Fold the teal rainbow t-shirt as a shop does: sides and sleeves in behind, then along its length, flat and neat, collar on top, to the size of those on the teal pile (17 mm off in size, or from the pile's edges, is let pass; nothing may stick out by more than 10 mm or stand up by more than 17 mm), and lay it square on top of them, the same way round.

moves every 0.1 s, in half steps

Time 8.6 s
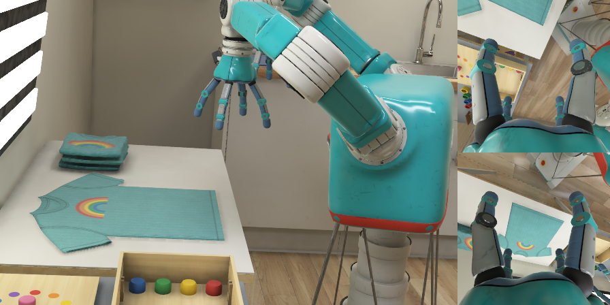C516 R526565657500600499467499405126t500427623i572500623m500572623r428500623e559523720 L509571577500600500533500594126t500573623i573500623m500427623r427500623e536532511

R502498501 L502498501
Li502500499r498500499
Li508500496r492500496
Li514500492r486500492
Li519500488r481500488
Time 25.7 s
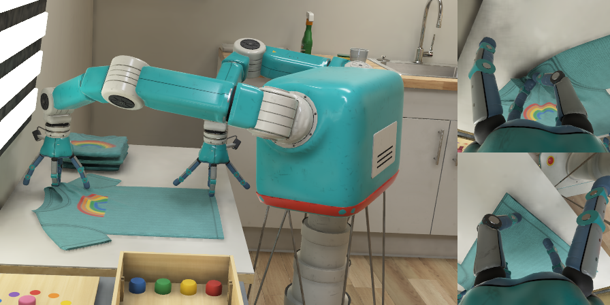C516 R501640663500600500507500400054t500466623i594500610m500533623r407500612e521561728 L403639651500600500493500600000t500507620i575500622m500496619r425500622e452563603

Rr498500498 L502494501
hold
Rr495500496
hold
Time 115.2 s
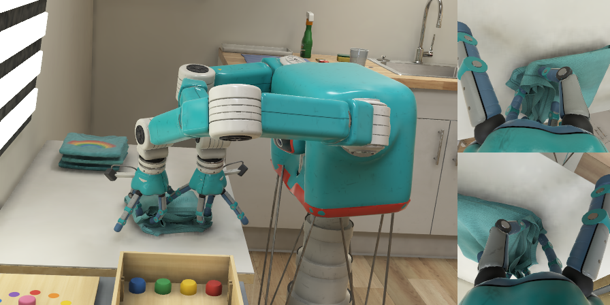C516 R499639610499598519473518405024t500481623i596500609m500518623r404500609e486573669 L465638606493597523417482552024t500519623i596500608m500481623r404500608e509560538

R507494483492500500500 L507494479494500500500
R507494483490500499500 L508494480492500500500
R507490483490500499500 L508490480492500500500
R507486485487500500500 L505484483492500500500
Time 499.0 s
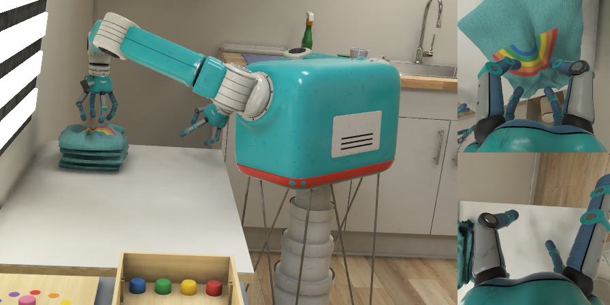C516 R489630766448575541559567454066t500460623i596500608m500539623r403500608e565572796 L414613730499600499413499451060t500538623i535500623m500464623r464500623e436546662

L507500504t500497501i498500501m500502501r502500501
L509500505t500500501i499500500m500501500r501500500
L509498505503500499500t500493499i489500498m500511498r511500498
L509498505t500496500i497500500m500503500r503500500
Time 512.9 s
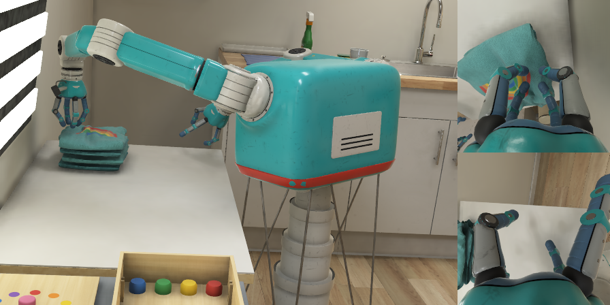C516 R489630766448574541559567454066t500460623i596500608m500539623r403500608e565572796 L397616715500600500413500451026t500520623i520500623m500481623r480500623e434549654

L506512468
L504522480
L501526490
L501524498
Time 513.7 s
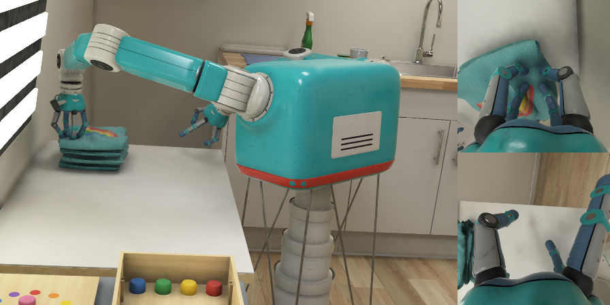C516 R489630766448574541559567454066t500460623i596500608m500539623r403500608e565572796 L398625712500600500413500451026t500520623i520500623m500480623r480500623e433552651

L501504498
Lr499500501
L501502498
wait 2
L501484498
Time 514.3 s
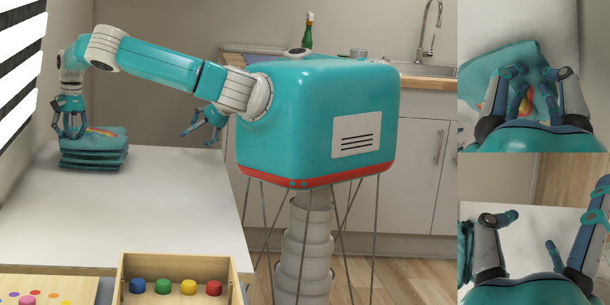C516 R489630766448574541559567454066t500460623i596500608m500539623r403500608e565572796 L398625712500600500413500451026t500520623i520500623m500480623r481500623e433552651

L501466498t500500499
L503462499r499500501
L504464499
L510472501r500500499
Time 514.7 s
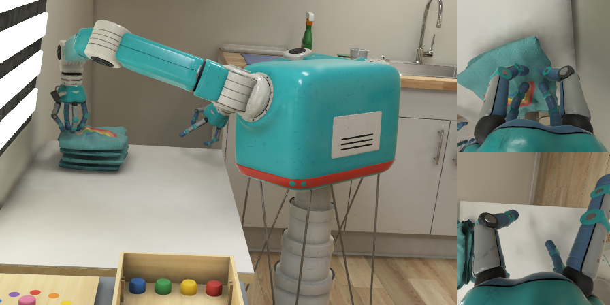C516 R489630766448575541559567454066t500460623i596500608m500539623r403500608e565572796 L398618712500600500413500451026t500520623i520500623m500480623r479500624e433549650

L518478503r501500499
L526486504
L532494506t500500501
L534504506
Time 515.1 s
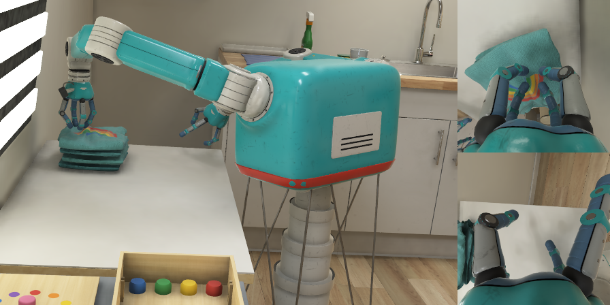C516 R489630766448574541559567454066t500460623i596500608m500539623r403500608e565572796 L403616713500600500413500451027t500520623i520500623m500480623r480500623e434547648

L532512506
L518522502
L506528500
L503526499
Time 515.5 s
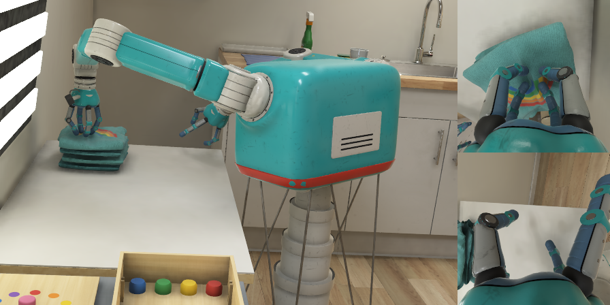C516 R489630766448574541559567454066t500460623i596500608m500539623r403500608e565572796 L407621714500600500413500451026t500520623i520500623m500480623r480500623e434548648

L501520498
L501514498
L500510500e500500506
L502508501
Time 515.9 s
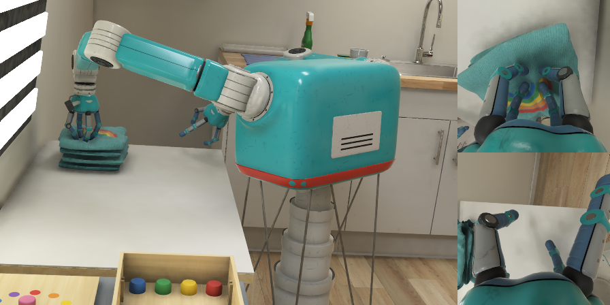C516 R489630766448574541559567454066t500460623i596500608m500539623r403500608e565572796 L407625714500600500413500451026t500520623i520500623m500480623r480500623e433550649

L503504499
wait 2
L501500498r499500501
Lt500500499
L501498498
L501482498
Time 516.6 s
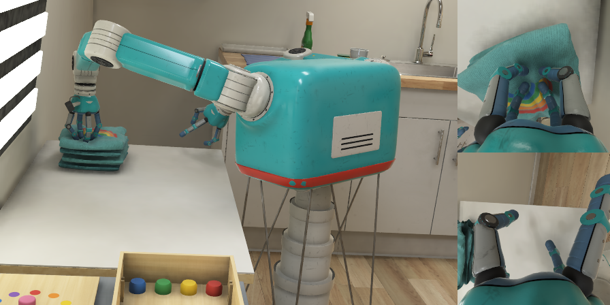C516 R489630766448574541559567454066t500460623i596500608m500539623r403500608e565572796 L407625714500600500413500451026t500520623i520500623m500480623r480500623e433550649

L501464498
L501460498
L502466501t500500501
L501472509
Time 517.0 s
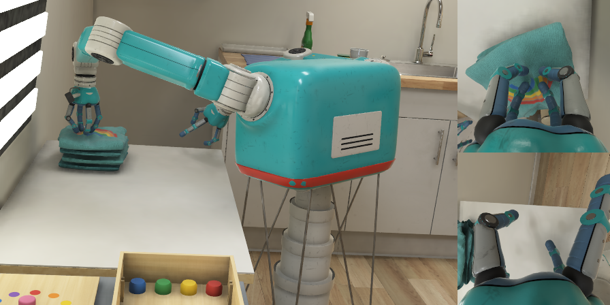C516 R489630766448574541559567454066t500460623i596500608m500539623r403500608e565572796 L407619714500600500413500451026t500520623i520500623m500480623r480500624e434547648

L502478520
L504486528
L502494532
L502504532
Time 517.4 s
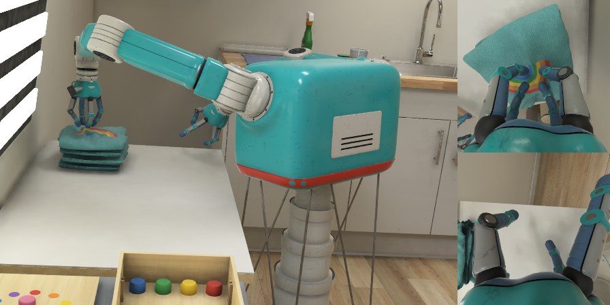C516 R489630766448574541559567454066t500460623i596500608m500539623r403500608e565572796 L407616719500600500413500451026t500520623i520500623m500480623r480500624e434547654

L502514528
L501522517
L501526504
L501524498
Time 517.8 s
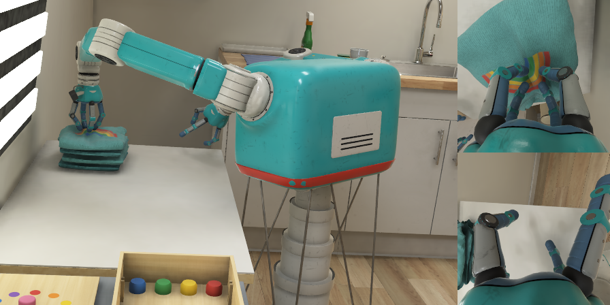C516 R489630766448575541559567454066t500460623i596500608m500539623r403500608e565572796 L407620724500600500413500451026t500520623i520500623m500480623r480500624e434550658

L503522499
L502516501
L501510498
L501508498
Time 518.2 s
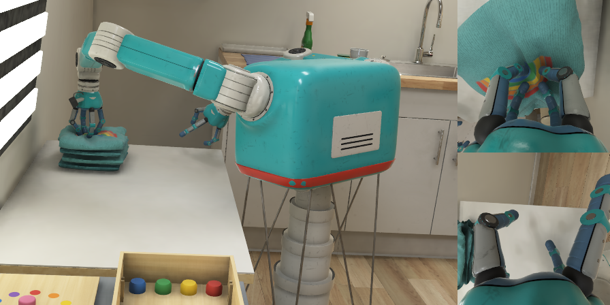C516 R489630766448575541559567454066t500460623i596500608m500539623r403500608e565572796 L407625724500600500413500451026t500520623i520500623m500480623r480500624e434551659

Lr501500499
L501502498
hold
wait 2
L501482498
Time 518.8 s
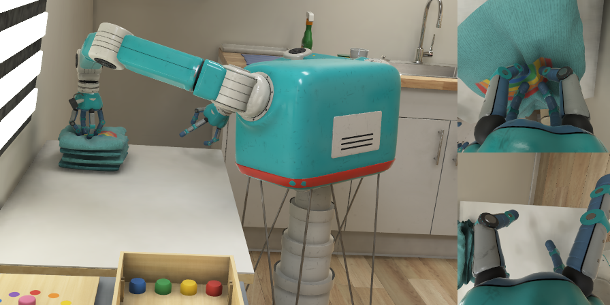C516 R489630766448574541559567454066t500460623i596500608m500539623r403500608e565572796 L407625724500600500413500451026t500520623i520500623m500480623r481500623e434552659

L501466498t500500499
L503460499
L502464501
L502470507
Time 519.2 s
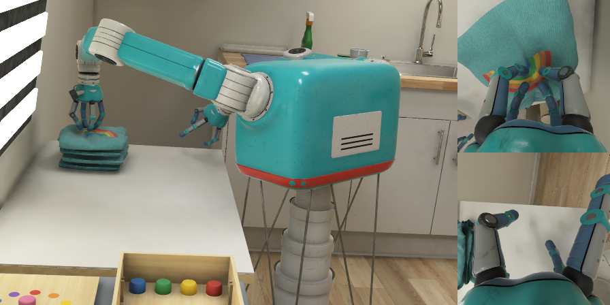C516 R489630766448574541559567454066t500460623i596500608m500539623r403500608e565572796 L408618724500600500413500451026t500520622i520500623m500480623r481500623e434549658

L502478515t500500501
L505486525
L505494531
L504504533
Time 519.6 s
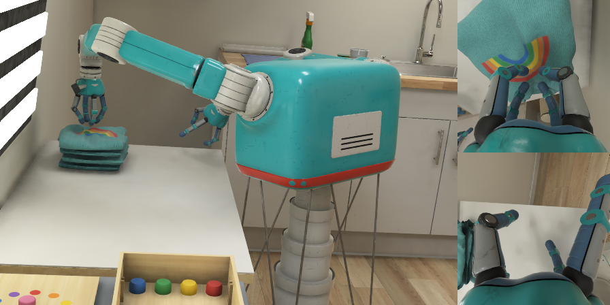C516 R489630766448574541559567454066t500460623i596500608m500539623r403500608e565572796 L408616728500600500413500451026t500520623i520500623m500480623r481500623e435549663

L504514528
L503522516
L503526505
R501496498 L501524498
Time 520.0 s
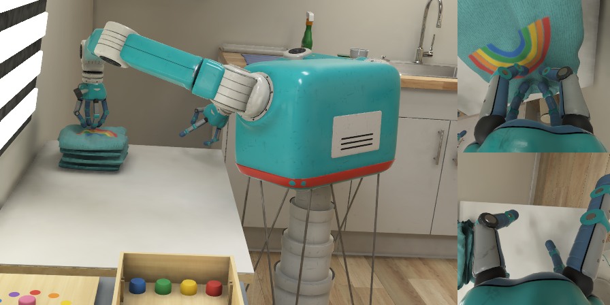C516 R489630766448575541559567454066t500460623i596500608m500539623r403500608e565572796 L409621733500600500413500451026t500520623i520500623m500480623r481500623e436552667

L501520498
L501516498
L501512498
L501506498
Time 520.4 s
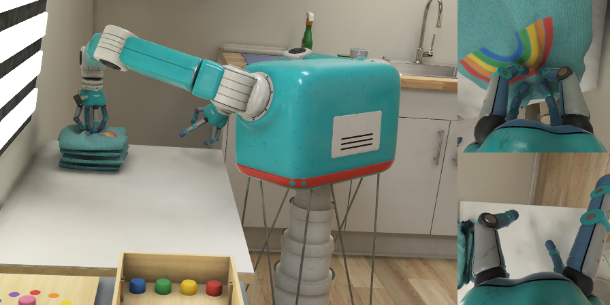C516 R489630766448575541559567454066t500460623i596500608m500539623r403500608e565572796 L409625733500600500413500451026t500519623i520500623m500480623r481500623e436554668

L503504499r499500501
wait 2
L501500498t500501500
hold
L501498498
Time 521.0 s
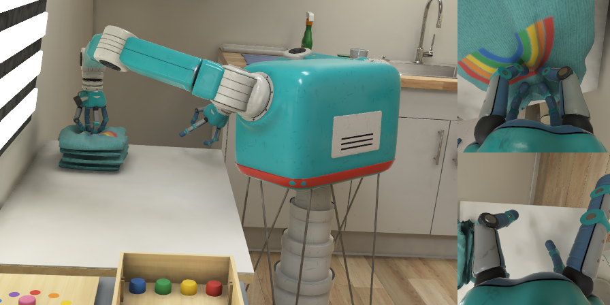C516 R489630766448574541559567454066t500460623i596500608m500539623r403500608e565572796 L409625733500600500413500451026t500519623i520500623m500480623r480500623e436554668

L501488498
L501476498t500501500e504482499
L503468499t500501500
L503464499
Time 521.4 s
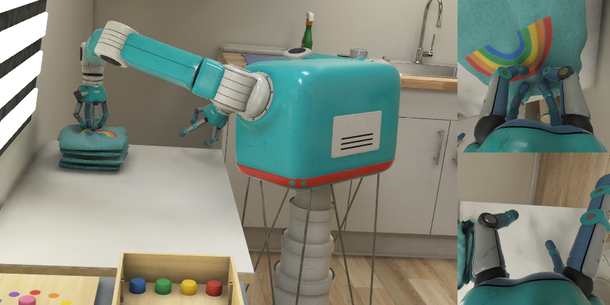C516 R489630766448574541559567454066t500460623i596500608m500539623r403500608e565572796 L409621733500600500413500451027t500520623i520500623m500480623r480500624e436551668

L508464494
L516466488
L527470481t500499500
L532476477
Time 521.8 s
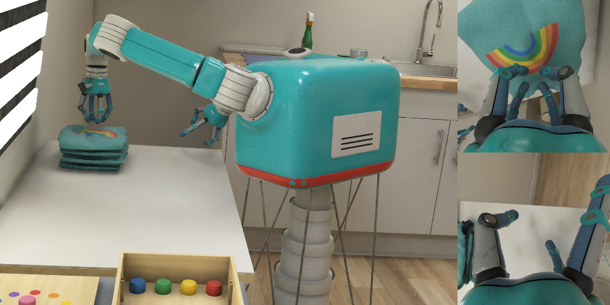C516 R489630766448574541559567454066t500460623i596500608m500539623r403500608e565572796 L413614730500600500413500451027t500520623i520500623m500480623r480500624e436547664

L530482478
L527488481
L518494489
hold
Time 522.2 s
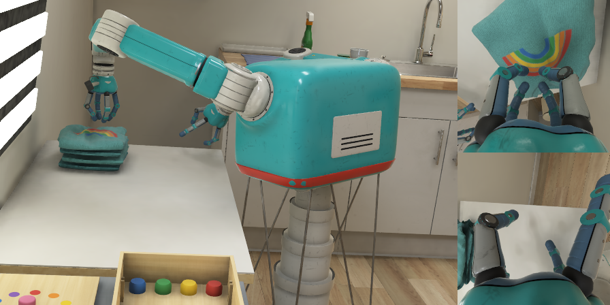C516 R489630766448574541559567454066t500460623i596500608m500539623r403500608e565572796 L417613727500600500413500451026t500520623i520500623m500480623r480500624e436544658

L501498498
hold
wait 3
R503496499
hold
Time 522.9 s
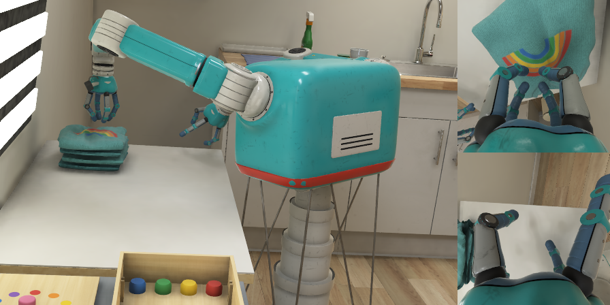C516 R489630766448575541559567454066t500460623i596500608m500539623r403500608e565572796 L417613727500600500413500451026t500520623i520500623m500480623r480500624e436544658

hold
hold
L492498500500504500500
L484498499500510500500
L477500501500512500500
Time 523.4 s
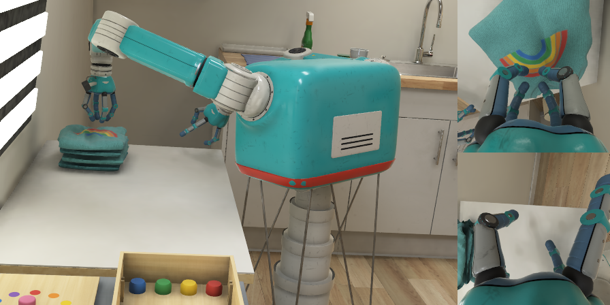C516 R489630766448574541559567454066t500460623i596500608m500539623r403500608e565572796 L415613727500600500411500454026t500520623i520500623m500480623r480500624e436545659

L472500502500514500500
L468500502500516500500
L464502501500518500500
L464502501500518500500
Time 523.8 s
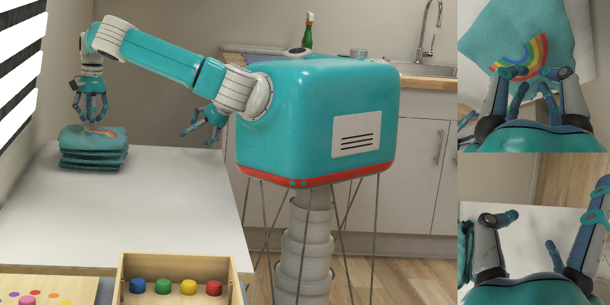C516 R489630766448574541559567454066t500460623i596500608m500539623r403500608e565572796 L408614728500600500406500465026t500520623i520500623m500480623r480500624e436548662

L464502501500518500500
L462502501500518500500
L464502501500518500500
L466502500499518502500
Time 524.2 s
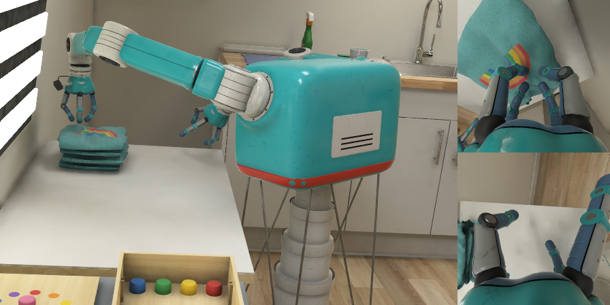C516 R489630766448574541559567454066t500460623i596500608m500539623r403500608e565572796 L400615728501600500402501478026t500520623i520500623m500480623r480500624e436552666

L470500501501516503500
L475498500502512501500
L481500500500510500500
L489498501
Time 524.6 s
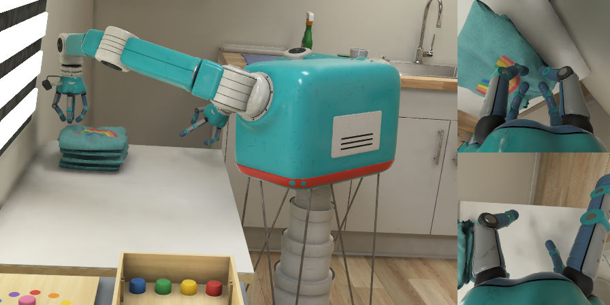C516 R489630766448574541559567454066t500460623i596500608m500539623r403500608e565572796 L394616729500600500401500488026t500520623i520500623m500480623r480500624e436555670

hold
hold
hold
L501498498499492502500
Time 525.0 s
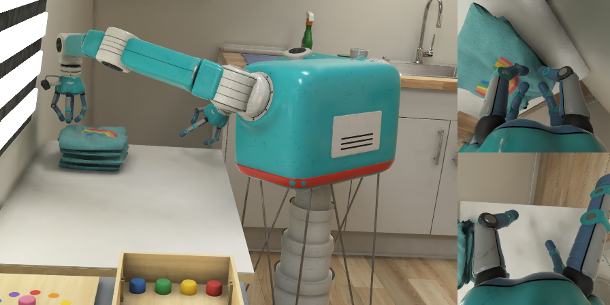C516 R489630766448574541559567454066t500460623i596500608m500539623r403500608e565572796 L393616729500600500401500489026t500520623i520500623m500480623r480500624e436555671

L501498498499482502500
L500496500499474502500
L500496500499468502500
L502498501499466502500
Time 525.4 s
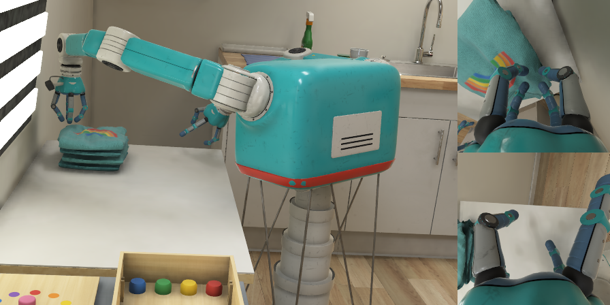C516 R489630766448575541559567454066t500460623i596500608m500539623r403500608e565572796 L393616729499600499405499468026t500520623i520500623m500480623r480500624e437555671

L502498501499464504500
L502498501499462504500
L502496501499462504500
L500498500499464502500
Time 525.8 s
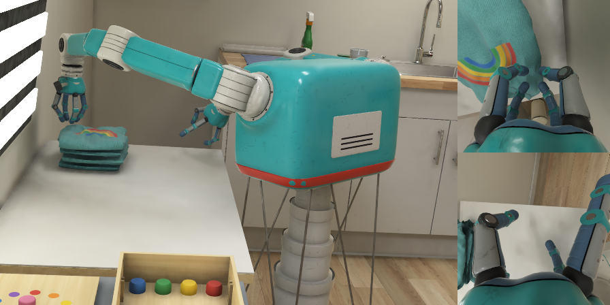C516 R489630766448575541559567454066t500460623i596500608m500539623r403500608e565572796 L393616730497600497418496442026t500520623i520500623m500480623r480500624e437554672

L500498500499468502500
L500498500499474502500
L502496501499480502500
L503498499499488502500
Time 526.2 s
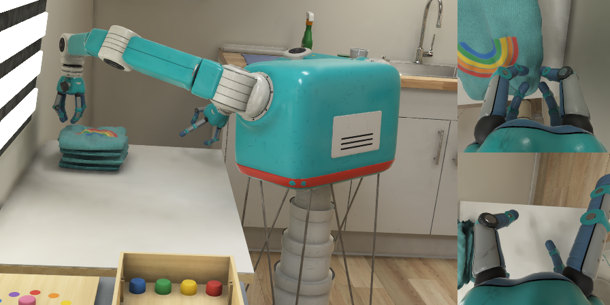C516 R489630766448575541559567454066t500460623i596500608m500539623r403500608e565572796 L393616730496600496430495429026t500520623i520500623m500480623r480500624e437554673

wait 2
L501496498
hold
L501498498
L501500498
L501502498
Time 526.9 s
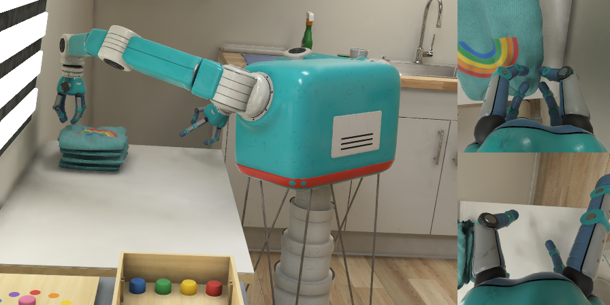C516 R489630766448574541559567454066t500460623i596500608m500539623r403500608e565572796 L393616730496600496431495428026t500520623i520500623m500480623r480500624e437554673

L503504499
L503514499
L501526498
L500528500
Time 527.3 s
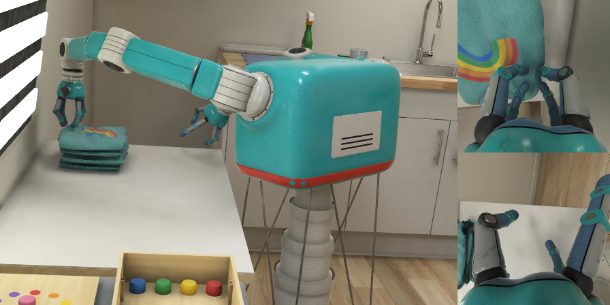C516 R489630766448574541559567454066t500460623i596500608m500539623r403500608e565572796 L393620730496600496431495428026t500520623i520500623m500480623r480500624e437556673

L500522500
L503516499
L503512499
L501508498
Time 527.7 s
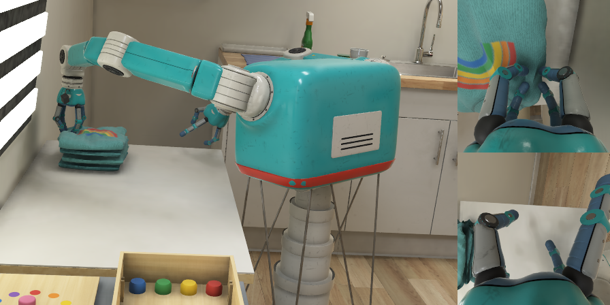C516 R489630766448574541559567454066t500460623i596500608m500539623r403500608e565572796 L393625730496600496431495428026t500520623i520500623m500480623r480500624e437559673

L500504500
hold
L503502499
hold
Lm500499501
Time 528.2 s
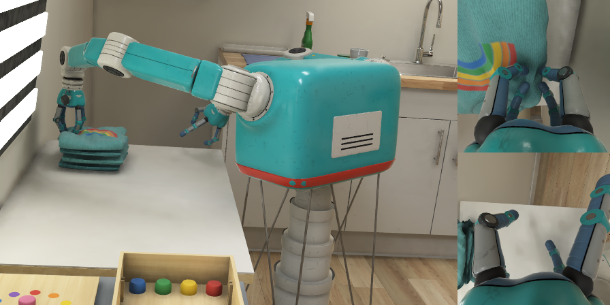C516 R489630766448574541559567454066t500460623i596500608m500539623r403500608e565572796 L393626730496600496431495428025t500520623i520500623m500481622r480500624e437559674

L501496498
L501478498
L501460498m500498501
L501456498
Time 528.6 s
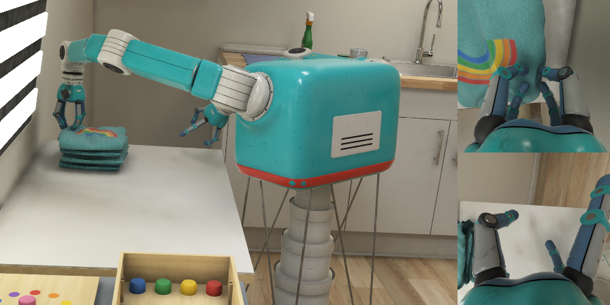C516 R489630766448575541559567454066t500460623i596500608m500539623r403500608e565572796 L393620730496600496431495428026t500520623i520500623m500480623r480500624e437557673

L501462496
L502474482m500501500
L503482465m500501500
L505490458
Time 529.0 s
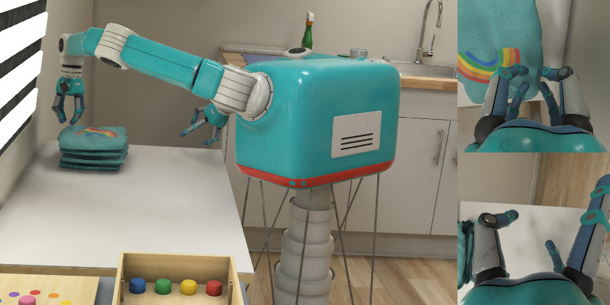C516 R489630766448574541559567454066t500460623i596500608m500539623r403500608e565572796 L393616725496600496431494428026t500520623i520500623m500480623r480500624e436553668

L505496458
L504504459e494484458
L504512461
L501522475
